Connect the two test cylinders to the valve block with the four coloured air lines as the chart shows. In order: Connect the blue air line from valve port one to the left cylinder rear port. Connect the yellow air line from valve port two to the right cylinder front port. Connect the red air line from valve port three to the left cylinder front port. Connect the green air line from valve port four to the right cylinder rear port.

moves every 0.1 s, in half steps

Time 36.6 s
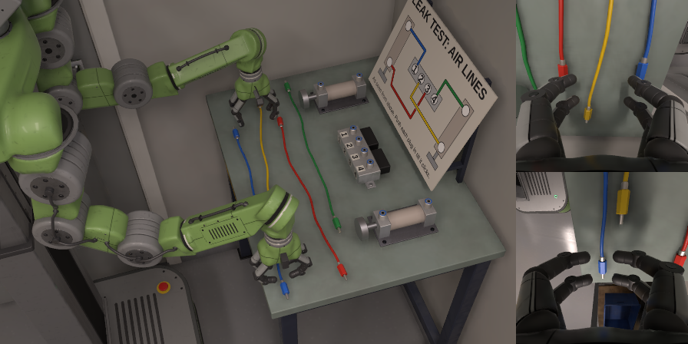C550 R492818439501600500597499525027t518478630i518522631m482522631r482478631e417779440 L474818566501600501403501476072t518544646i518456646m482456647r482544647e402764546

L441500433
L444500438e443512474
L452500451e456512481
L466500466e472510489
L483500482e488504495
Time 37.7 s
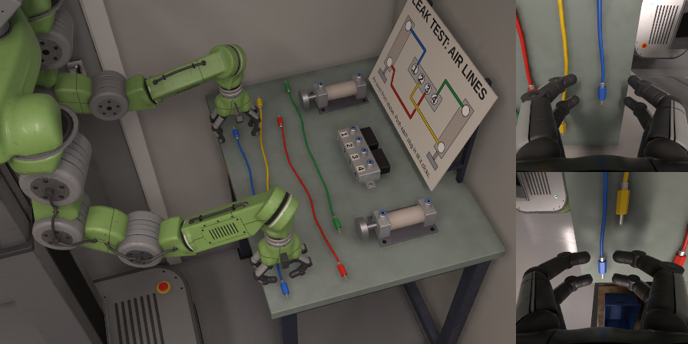C550 R492818439501600500597499525027t518478630i518522631m482522631r482478631e418780440 L463818553501600501403501477072t518544646i518456646m482456647r482544647e388768540

L498500501
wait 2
Lt500498499i500501499m500501499r500499499
L496500499t500494492i500507491m500507491r500494491
Lt500490488i500512484m500512484r500489484
Lt500489486i500511486m500511486r500489486
Lt500491491i500510492m500510492r500490492
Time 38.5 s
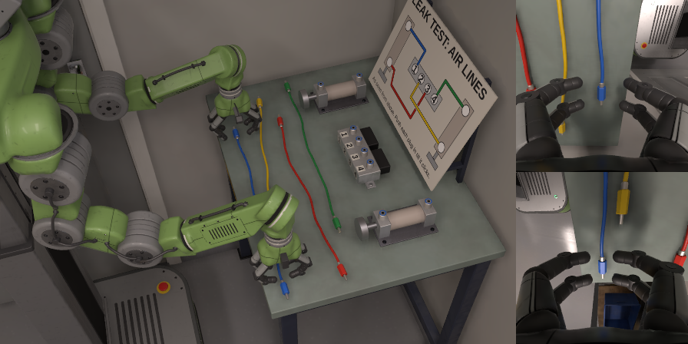C550 R492818439501600500597499525027t518478630i518522631m482522631r482478631e418780440 L463818553501600501403501477054t518536637i518466636m482466636r482534636e388768540

Lt500494495i500510497m500510497r500490497
Li500506499m500506499r500494499
Lt500497499i500506499m500506499r500494499
Lt500494500i500503500r500497500
Lt500499500i500504499m500504499r500496499
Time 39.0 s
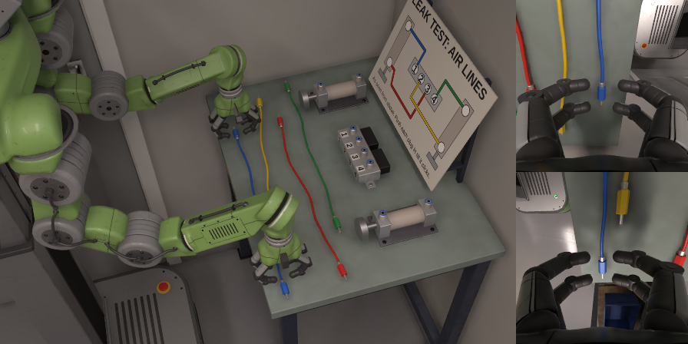C550 R492818439501600500597499525027t518478630i518522631m482522631r482478631e418780440 L463818553501600501403501477033t518526630i518477630m482477630r482523630e388768540

Lt500497498i500510496m500510496r500490496
Lt500498500i500500501m500500501r500499500
Lt500496499i500504499m500504499r500496499
R499510498 L498508501t500498501i500495502m500495502r500505502
R501524496e499502498 L498524499
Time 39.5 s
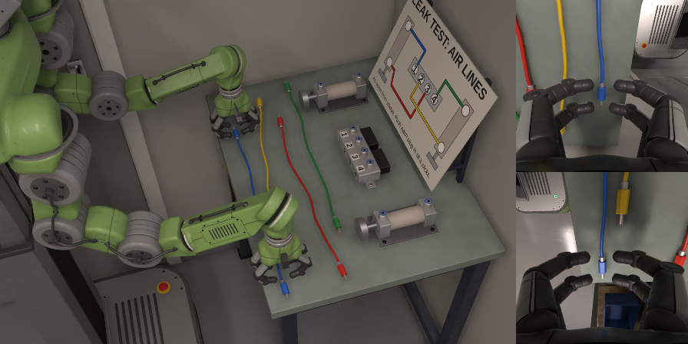C550 R492818439501600500597499525027t518478630i518522631m482522631r482478631e418780440 L463818553501600501403501477024t518522630i518482630m482482630r482518629e388768540

R501538496500502500500 L496538499498498501500
R497546497 L498546501
R498538499 L499540502
R498524501 L498526501
R498510501
